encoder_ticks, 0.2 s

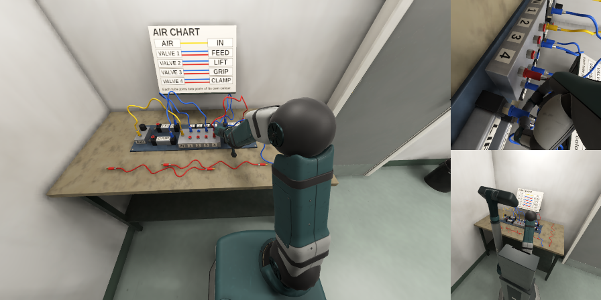R joints -18 21 121 -26 -68, 638 161 927, 76 -34 -56, 41 91 1, 1, tips 16 35 106, 18 56 109, 6 45 62. Torso joints 524. Base. Head 0 49. Camera 16 172 1474, 66 0 -75, -1 -100 0
1843,2286,3427,1754,1279,1,16,35,106,18,56,109,6,45,62,524,0,0,2048,2043,2601

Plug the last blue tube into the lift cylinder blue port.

1846,2297,3425,1752,1274,0,21,56,92,24,32,91,6,46,61,523,0,0,2048,2043,2601
